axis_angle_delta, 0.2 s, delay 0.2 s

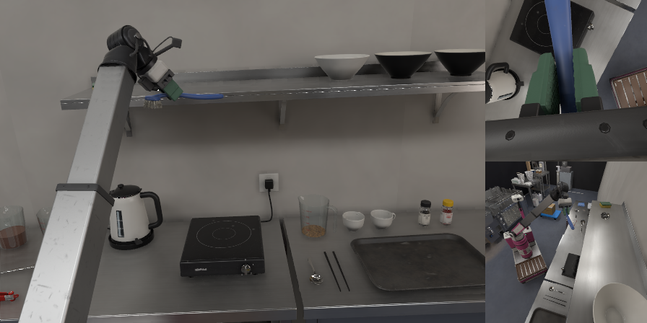R 691 475 641, 63 -13 -77, -20 -98 0, 17. Camera 43 -448 804, 66 68 -32, 70 -71 -4

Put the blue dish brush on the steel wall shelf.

position: 5.6 2.5 5.6; rotation: -0.02 0.02 1.00 5.9; gripper: 0.9
